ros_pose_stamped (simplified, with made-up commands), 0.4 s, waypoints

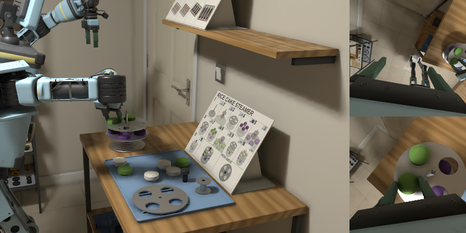R 446 -71 128, 36 34 -87, 68 -73 0, 54. L 481 310 404, 0 0 -100, 0 -100 0, 110. Base. Camera -163 -1718 725, 46 83 -32, 88 -48 2
right_pose: {position: {x: 0.4464, y: -0.0714, z: 0.1279}, orientation: {x: -0.899, y: -0.355, z: -0.239, w: 0.093}}
right_gripper: {position: 0.0538}
left_pose: {position: {x: 0.4811, y: 0.3095, z: 0.4040}, orientation: {x: 1.000, y: 0.000, z: 0.001, w: 0.001}}
left_gripper: {position: 0.1100}
base: {forward: 0.0000, left: 0.0000, turn_left: 0.000}

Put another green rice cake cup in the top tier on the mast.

right_pose: {position: {x: 0.4461, y: -0.0713, z: 0.1266}, orientation: {x: -0.899, y: -0.355, z: -0.238, w: 0.095}}
right_gripper: {position: 0.0688}
left_pose: {position: {x: 0.4809, y: 0.3095, z: 0.4034}, orientation: {x: 1.000, y: 0.000, z: 0.001, w: 0.001}}
base: {forward: 0.0000, left: -0.0001, turn_left: 0.000}
